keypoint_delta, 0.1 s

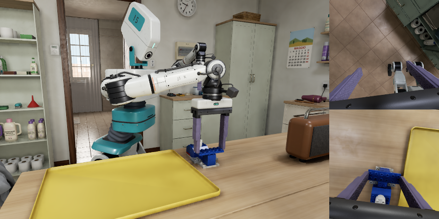R 155 248 647, 0 100 0, -94 0 -35, 89. L 232 98 1343, 0 100 -1, -17 -1 -99, 128. Base. Camera 315, 0 18 98, 100 -1 0

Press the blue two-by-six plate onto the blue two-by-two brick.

R500506500491500497509499503 L500500500 B500500500
